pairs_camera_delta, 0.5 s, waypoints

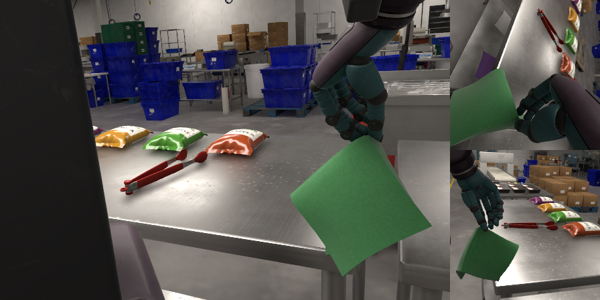R 167 -21 445, 46 80 38, -68 5 73, 3, tips 15 37 125, 21 55 125, 4 53 125, -13 48 122, -27 51 109. Camera 297, -7 -96 -27

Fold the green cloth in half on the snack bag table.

position x=+12 y=+66 z=-12 rotation rx=-0.6 ry=+0.7 rz=+0.2 grip=-3 thumb thumb_x=+0 thumb_y=+2 thumb_z=-1 index index_x=+0 index_y=-1 index_z=+0 ring ring_x=+0 ring_y=+0 ring_z=+0 little little_x=+0 little_y=+0 little_z=+0
